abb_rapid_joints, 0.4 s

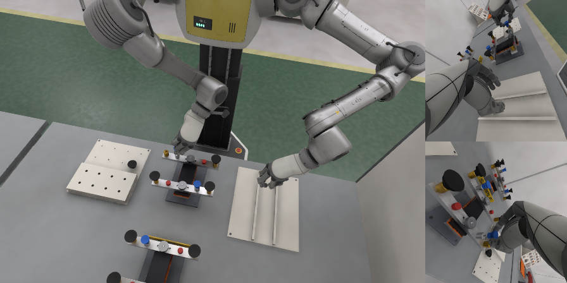R joints 101 13 -125 124 55 -91 129, 492 -43 143, 5 -53 -84, 100 4 4, 6, tips 16 35 134, 17 68 135, 7 48 68, -11 46 60. L joints 36 74 -54 117 87 -43 -26, 541 295 134, 0 0 -100, -37 93 0, 40, tips 14 -23 134, 26 -79 135, 7 -79 135, -11 -43 71. Torso joints 883. Base. Camera 968 138 860, -59 -8 -80, -20 98 5
T_ROB_R: MoveAbsJ [100.7,13.3,-125.1,123.6,55.3,-90.9,129.1], vmax, fine, tool0;
T_ROB_R: g_MoveTo 6.4;
T_ROB_R: Set_thumb [16.1,35.4,133.7];
T_ROB_R: Set_index [17.3,67.7,135.2];
T_ROB_R: Set_middle [7.1,48.4,67.7];
T_ROB_R: Set_ring [-10.9,46.3,60.1];
T_ROB_L: MoveAbsJ [36.3,73.8,-54.5,117.0,87.1,-43.1,-26.2], vmax, fine, tool0;
T_ROB_L: g_MoveTo 39.6;
T_ROB_L: Set_thumb [14.0,-23.0,134.0];
T_ROB_L: Set_index [26.0,-78.7,135.4];
T_ROB_L: Set_middle [7.1,-78.8,135.1];
T_ROB_L: Set_ring [-11.0,-43.2,71.3];
Set_torso [883.5];
Set_base [0.0,0.0,0.0];

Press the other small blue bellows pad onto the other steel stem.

T_ROB_R: MoveAbsJ [100.3,13.0,-125.3,123.0,55.1,-90.8,129.0], vmax, fine, tool0;
T_ROB_R: g_MoveTo 0.0;
T_ROB_R: Set_thumb [17.8,52.0,128.2];
T_ROB_R: Set_index [19.7,50.3,129.4];
T_ROB_R: Set_middle [7.1,48.2,67.4];
T_ROB_R: Set_ring [-10.8,46.3,60.0];
T_ROB_L: MoveAbsJ [36.2,73.8,-54.5,116.9,87.2,-43.0,-26.3], vmax, fine, tool0;
T_ROB_L: Set_thumb [14.2,-23.0,134.0];
T_ROB_L: Set_index [26.0,-78.8,135.4];
T_ROB_L: Set_ring [-11.0,-43.2,71.4];
